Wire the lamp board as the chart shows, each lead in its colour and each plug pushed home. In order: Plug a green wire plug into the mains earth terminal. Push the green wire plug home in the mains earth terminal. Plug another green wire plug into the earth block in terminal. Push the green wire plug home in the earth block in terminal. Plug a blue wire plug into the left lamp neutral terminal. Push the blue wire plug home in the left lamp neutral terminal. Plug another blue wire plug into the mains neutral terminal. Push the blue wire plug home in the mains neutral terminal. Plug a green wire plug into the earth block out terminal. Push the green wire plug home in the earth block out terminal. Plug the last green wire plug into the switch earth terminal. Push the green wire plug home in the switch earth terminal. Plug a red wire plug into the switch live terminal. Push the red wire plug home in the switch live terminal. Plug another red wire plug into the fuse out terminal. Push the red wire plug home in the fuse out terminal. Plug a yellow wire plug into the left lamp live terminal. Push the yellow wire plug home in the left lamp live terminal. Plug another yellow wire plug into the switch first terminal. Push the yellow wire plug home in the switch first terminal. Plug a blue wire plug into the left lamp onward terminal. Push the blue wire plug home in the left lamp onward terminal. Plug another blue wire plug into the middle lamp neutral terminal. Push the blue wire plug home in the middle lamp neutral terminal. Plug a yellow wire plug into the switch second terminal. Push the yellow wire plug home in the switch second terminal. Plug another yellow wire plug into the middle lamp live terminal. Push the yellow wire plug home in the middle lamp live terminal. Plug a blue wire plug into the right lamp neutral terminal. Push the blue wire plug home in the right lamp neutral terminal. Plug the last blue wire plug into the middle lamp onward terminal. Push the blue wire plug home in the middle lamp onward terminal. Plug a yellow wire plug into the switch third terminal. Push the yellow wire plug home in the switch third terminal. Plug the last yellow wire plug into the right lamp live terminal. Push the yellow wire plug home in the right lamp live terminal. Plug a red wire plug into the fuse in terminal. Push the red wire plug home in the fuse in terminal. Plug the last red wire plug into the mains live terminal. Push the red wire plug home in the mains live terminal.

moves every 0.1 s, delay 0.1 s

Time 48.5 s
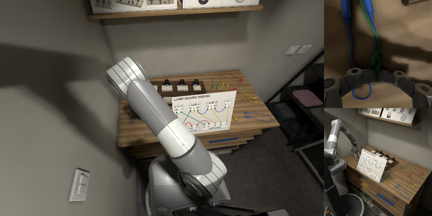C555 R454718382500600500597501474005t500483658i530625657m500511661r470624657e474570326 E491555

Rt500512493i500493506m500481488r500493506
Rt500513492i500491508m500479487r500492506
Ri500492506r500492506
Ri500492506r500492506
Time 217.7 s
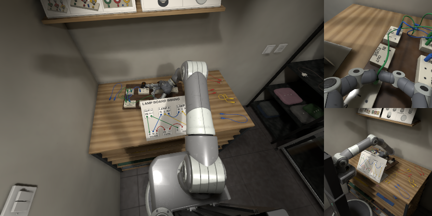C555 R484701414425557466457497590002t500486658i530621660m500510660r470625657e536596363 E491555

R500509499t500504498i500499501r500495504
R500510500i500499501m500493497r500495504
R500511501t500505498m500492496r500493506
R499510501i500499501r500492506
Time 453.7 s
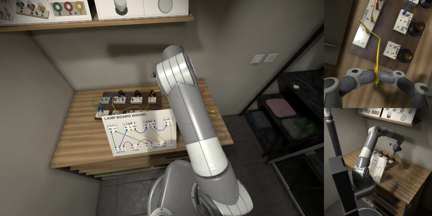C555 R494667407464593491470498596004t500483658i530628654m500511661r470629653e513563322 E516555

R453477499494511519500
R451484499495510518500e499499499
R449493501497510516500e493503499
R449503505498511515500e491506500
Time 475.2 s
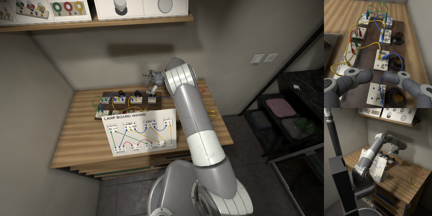C555 R478674415432573493486498599018t500478658i530625657m500519660r470624657e517576332 E516555

R557488499504500474500e488478482
R558496500504500475500e488487486
R557502501504500476500e488493490
R555504501504500478500e489497493
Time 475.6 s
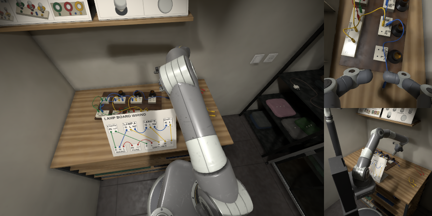C555 R500669415459591498487496599018t500478658i530625657m500519660r470624657e513569326 E516555

R547505500503500483500e492500496
R538506500502500488500
R523505501501500493500
R508502500500500496500
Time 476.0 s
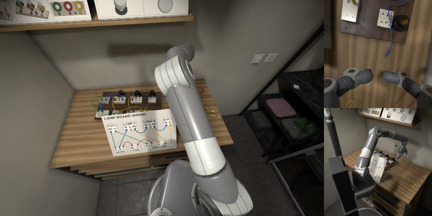C555 R523671415484599503486494599018t500478658i530625657m500519660r470624657e511567324 E516555

R501500500
hold
R500501500
R497509503500502500500
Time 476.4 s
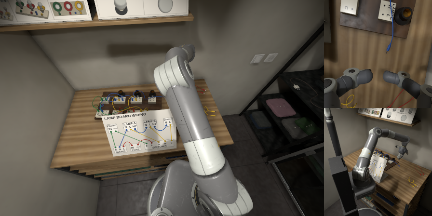C555 R524672416486599503486495599018t500478658i530625657m500519660r470624657e510568324 E516555

R492520508499504501500
R487532512498508501500
R484540515498511502500
R481545517499513502500e493539517
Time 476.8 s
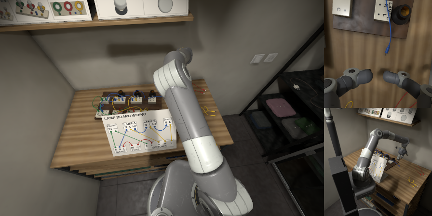C555 R519682419485599502495497600018t500478658i530625657m500519660r470624657e509578330 E516555

R481547518499514502500e493543516
R483542516499512502500
R488532513500508502500
R493518508501504502500
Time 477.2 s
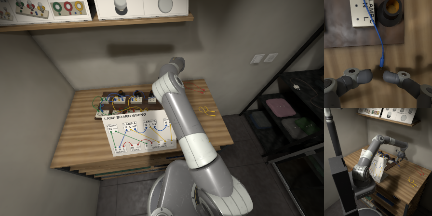C555 R513700426484599501512501599018t500478658i530625657m500519660r470624657e508593335 E516555

hold
hold
hold
R500511501499501494500
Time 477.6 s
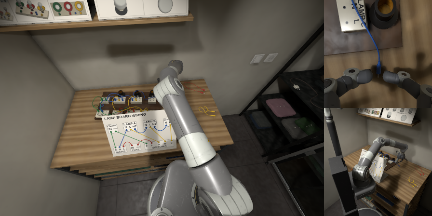C555 R511704428482598502515500599018t500478658i530625657m500519660r470624657e508597337 E516555

R500521502498501488500
R499527502498501487500
R500525502499501490500
R501521501500500495500
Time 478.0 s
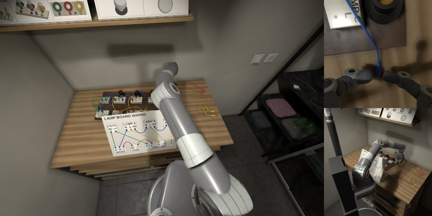C555 R511713429497600500517501598018t500478658i530625657m500519660r470624657e505609337 E516555

R500516500500500498500
R500510500
hold
hold
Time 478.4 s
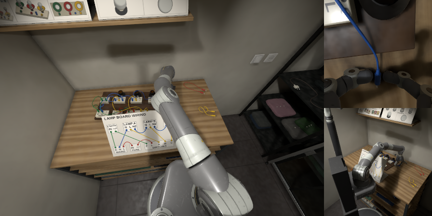C555 R511719429501600499517501598018t500478658i530625657m500519660r470624657e505613338 E516555

hold
Rt500505500m500496500
Rm500495500
Rt500505500
